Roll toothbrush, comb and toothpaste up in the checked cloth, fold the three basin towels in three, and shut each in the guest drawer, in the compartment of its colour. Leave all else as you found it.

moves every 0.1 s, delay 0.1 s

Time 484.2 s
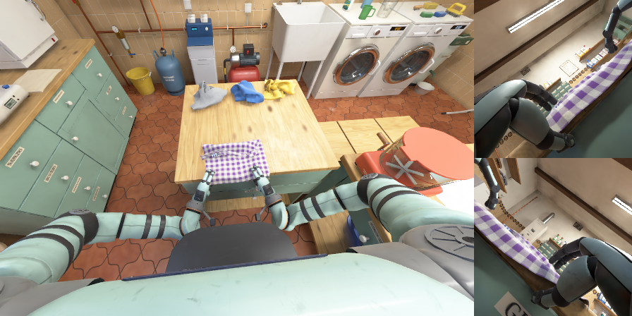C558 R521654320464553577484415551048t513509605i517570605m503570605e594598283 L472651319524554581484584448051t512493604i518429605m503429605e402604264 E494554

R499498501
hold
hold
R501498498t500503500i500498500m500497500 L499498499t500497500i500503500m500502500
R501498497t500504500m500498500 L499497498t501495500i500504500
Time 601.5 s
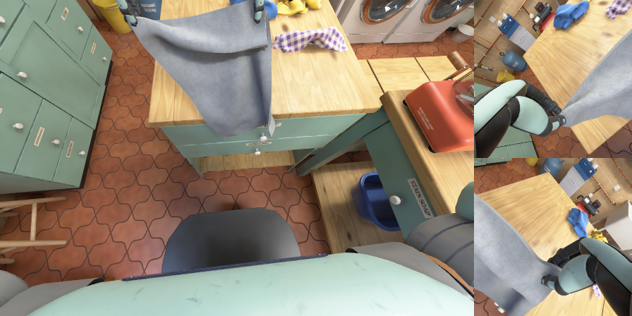C570 R511542331499597476498524597002t512534603i519547605m504549605e582500292 L454543330501597474508474404000t515465603i517452605m503453605e397502273 E494554

R497507521 L498509521
R497508521 L498509521
R498510520 L498511520
R499512519 L499513519
R499513518502500500500 L499515519502500500500
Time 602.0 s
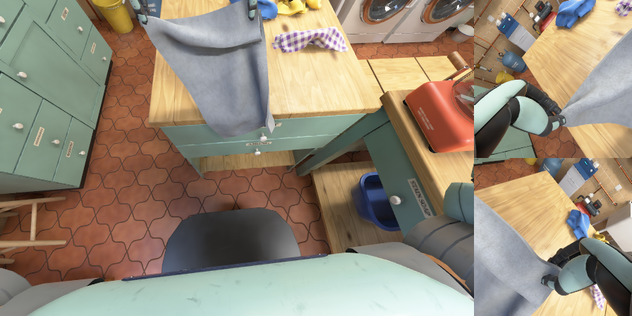C570 R510548343499597476498524597002t512534603i519547605m504549605e577506297 L453550342501597474508474404000t515465603i517452605m503453605e401508279 E494554

R499514518 L499515519
R498515517 L499514518
R498514517502500501500 L499513519502500500500
R498514518 L499513519
R498514519 L498514518
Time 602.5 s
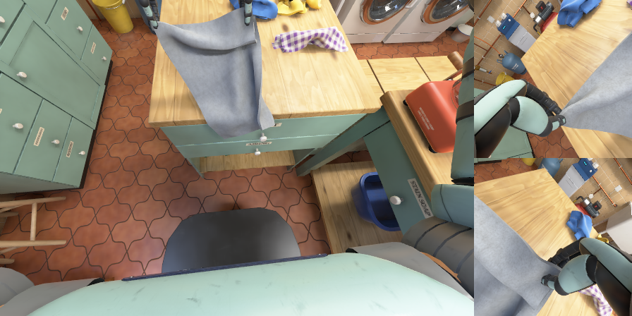C570 R509557354499598478498522598002t512534603i519547605m504549605e572513301 L453558354501597476508476403000t515465603i517452605m503453605e405514284 E494554

R498514519502500500500 L497514518502500501500
R499514518 L498514518
R499514516502500500500 L499514517502500500500
R499516515503500500500 L499514516503500500500
R498516516503500501500 L498515515503500500500
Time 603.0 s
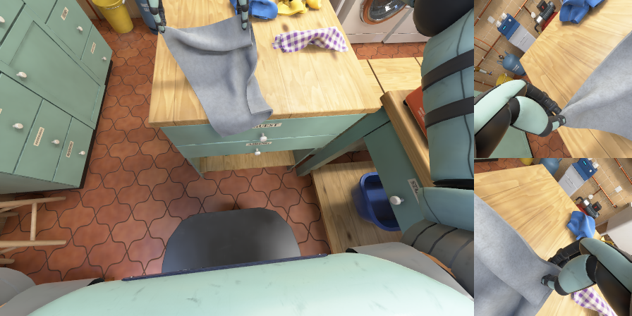C570 R508566365499598480498520598002t512534603i519547605m504549605e566521304 L452567365500598478508478403000t515465603i517452605m503453605e411521289 E494554

R498517516503500501500 L498514516503500500500
R498516516503500500500 L499515516503500500500
R499516517503500500500 L500516516503500501500
R499517517503500500500 L499518516503500501500
R500517515503500500500 L499517515503500500500
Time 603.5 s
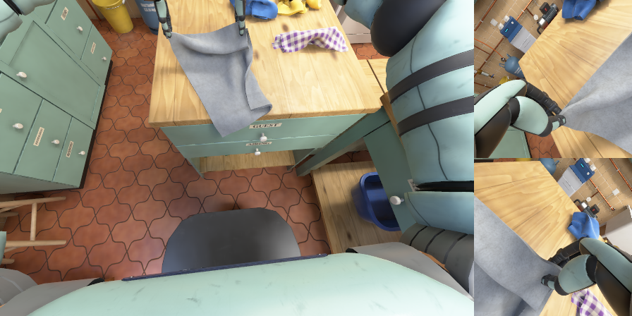C570 R507577375499599484497516599001t512534603i519547605m504549605e560529306 L451577375500598482508482402000t515465603i517452605m503453605e416528293 E494554

R500513513504500501500 L499514513503500500500
R499511512 L499511512503500501500
R499510511503500500500 L500509511503500501500
R499510511503500500500 L500509510504500500500
R499510511503500500500 L499510510
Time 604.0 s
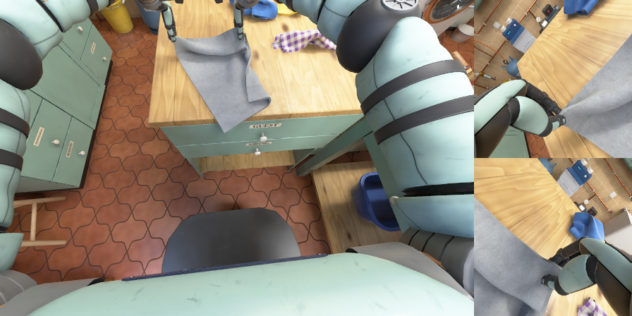C570 R507585384498599489497511599001t512534603i519547605m504549605e551536307 L450585383499599486508487401000t515465603i517452605m503453605e423535296 E494554

R499510510503500500500 L499509510503500500500
R501505504 L499505505
R501500498
hold
hold
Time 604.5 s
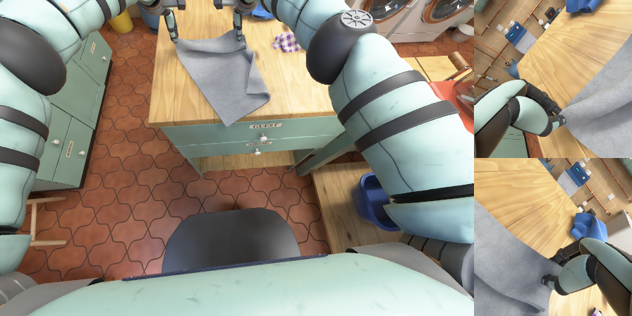C570 R506589388498600491497509600001t512534603i519547605m504549605e541540305 L450589387500599490508490401000t515465603i517452605m503453605e428539297 E494554

R502498496501500500500 L500498498
hold
hold
hold
hold
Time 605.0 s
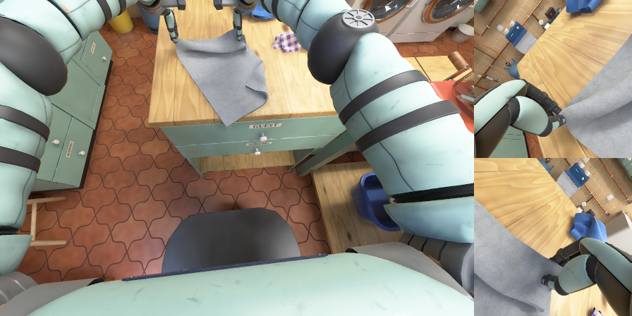C570 R506589389498600492497508600001t512534603i519547605m504549605e541540305 L450589387500599490508490401000t515465603i517452605m503453605e428539297 E494554

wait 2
R501500496501500500500
R501503497502500500500
R502504497503500501500
R501504496
R502504497502500500500
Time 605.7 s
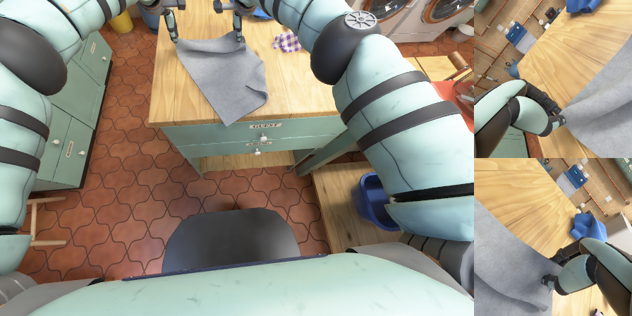C570 R506591389498600494497505600001t512534603i519547605m504549605e544541306 L450589387500599490508490401000t515465603i517452605m503453605e428539297 E494554

R501504497502500500500
hold
hold
hold
Rt503518492i497487495m500491497
Rt502510497i498493498m499495498
